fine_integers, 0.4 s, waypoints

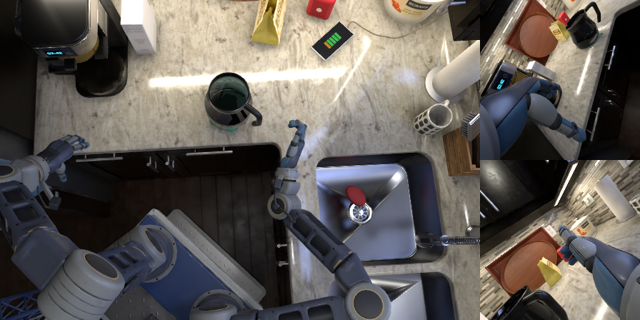R 703 83 1079, 27 95 12, 95 -29 11, 0, tips 54 80 67, 19 67 88, 4 70 93, -11 65 89. L 272 407 1138, 0 0 -100, -97 -24 0, 81, tips 12 11 103, 18 -89 104, 3 -89 105, -11 -91 102. Camera 414 -28 2110, 14 13 -98, 67 -75 0
70309,8279,107930,-12770,-10748,-15578,0,5416,8001,6657,1946,6748,8795,397,7045,9323,-1103,6533,8913,27248,40694,113787,-24757,19304,56,8060,1243,1091,10309,1768,-8936,10410,295,-8909,10528,-1091,-9054,10234

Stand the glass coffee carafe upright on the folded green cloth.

done
